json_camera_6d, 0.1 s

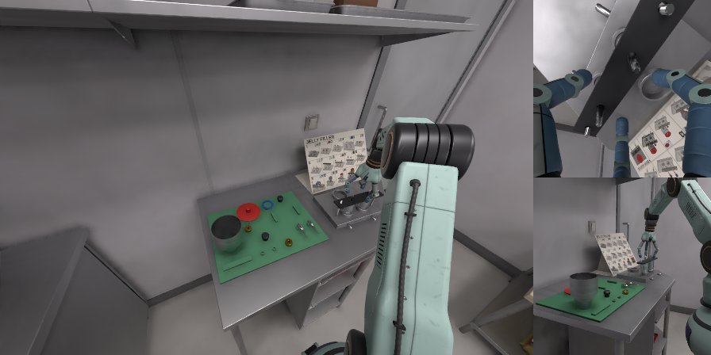R 404 63 774, -2 76 65, -34 -62 71, 77, tips 0 -46 147, 40 23 147, -41 23 146. Base. Camera 665, 0 -80 -60
{"arm": {"position": [0.404, 0.063, 0.774], "rotation": [-0.941, 0.204, -0.269, -0.337, -0.620, 0.709], "gripper": 0.077, "thumb": [0.000, -0.046, 0.147], "index": [0.040, 0.023, 0.147], "middle": [-0.041, 0.023, 0.146]}, "base": [0.000, 0.000, 0.000]}

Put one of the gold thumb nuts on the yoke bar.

{"arm": {"position": [0.400, 0.048, 0.759], "rotation": [-0.941, 0.199, -0.273, -0.337, -0.587, 0.736], "gripper": 0.077, "thumb": [0.000, -0.047, 0.146], "index": [0.040, 0.023, 0.147], "middle": [-0.040, 0.023, 0.146]}, "base": [0.000, 0.000, 0.000]}
